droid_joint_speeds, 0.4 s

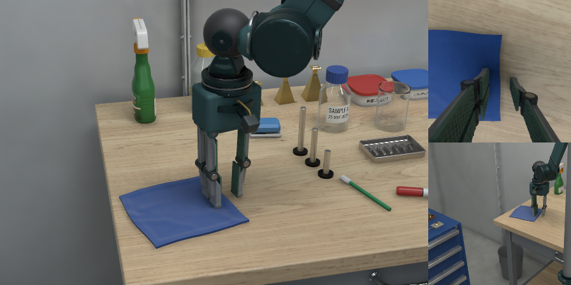R joints -17 38 148 0 89 48, 754 220 26, 1 1 -100, -51 -86 -1, 40. Torso joints 260. Camera 153 1195 734, 48 -74 -47, -84 -54 0

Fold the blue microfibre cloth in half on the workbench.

[0.00, 0.00, 0.00, 0.00, 0.00, 0.00, 1.00, 0.000]
